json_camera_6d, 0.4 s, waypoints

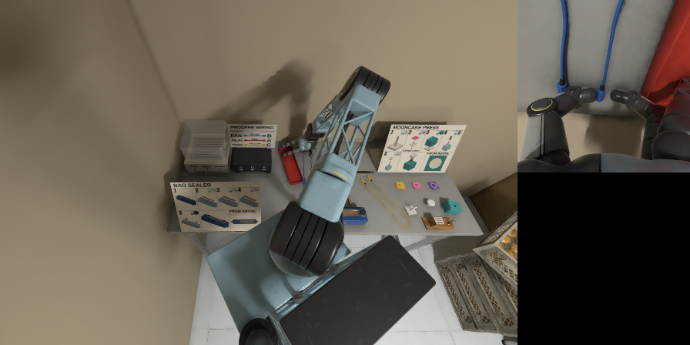R 287 -146 1390, -9 30 95, -99 6 -11, 20, tips 0 -23 158, 30 124 157, 0 20 160, -30 125 157. Base. Head -32 57. Camera 1097, 0 -54 -84
{"arm": {"position": [0.287, -0.146, 1.390], "rotation": [0.090, 0.954, -0.288, -0.992, 0.060, -0.111], "gripper": 0.020, "thumb": [0.000, -0.023, 0.158], "index": [0.030, 0.124, 0.157], "middle": [0.000, 0.020, 0.160], "ring": [-0.030, 0.125, 0.157]}, "base": [0.000, 0.000, 0.000], "head": [-0.551, 1.000]}

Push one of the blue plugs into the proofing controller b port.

{"arm": {"position": [0.288, -0.143, 1.388], "rotation": [0.089, 0.953, -0.288, -0.992, 0.059, -0.111], "gripper": 0.021, "thumb": [0.000, -0.024, 0.157], "index": [0.030, 0.125, 0.157], "middle": [0.000, 0.021, 0.160], "ring": [-0.030, 0.125, 0.157]}, "base": [0.000, 0.000, -0.001], "head": [-0.551, 1.000]}
